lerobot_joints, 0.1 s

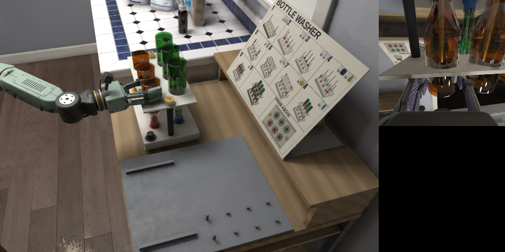R joints -87 89 96 132 9 -51 85, 802 157 998, 99 11 0, -11 99 0, 55. Torso joints 620. Base. Camera 689 -602 1582, 21 68 -70, 96 -28 1
{"j1.pos": -87.3, "j2.pos": 88.6, "j3.pos": 96.4, "j4.pos": 131.7, "j5.pos": 8.7, "j6.pos": -51.1, "j7.pos": 85.1, "grip.pos": 46, "t1.pos": 620.2, "forward.pos": 0.0, "left.pos": 0.0, "turn_left.pos": 0.0}

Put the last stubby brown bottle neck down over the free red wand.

{"j1.pos": -87.3, "j2.pos": 88.6, "j3.pos": 96.4, "j4.pos": 131.8, "j5.pos": 8.7, "j6.pos": -51.1, "j7.pos": 85.1, "grip.pos": 58, "t1.pos": 620.2, "forward.pos": -0.1, "left.pos": -0.1, "turn_left.pos": 0.0}
